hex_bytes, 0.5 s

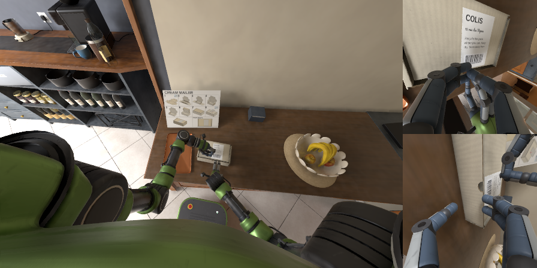R 98 890 275, 17 60 78, 13 -80 59, 44, tips 0 -32 146, 12 30 147, -12 30 147. L 66 845 351, 52 85 -11, 83 -53 -17, 0, tips 0 3 142, 12 -6 145, -12 -5 144. Base. Camera 950, 0 86 51, 100 0 0

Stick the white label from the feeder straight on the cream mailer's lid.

3D6A7B6EF5CE8057F285D8008008008008008008008008009275273FB6439116968688008DB7FB80074C7F280074D7FD800800800
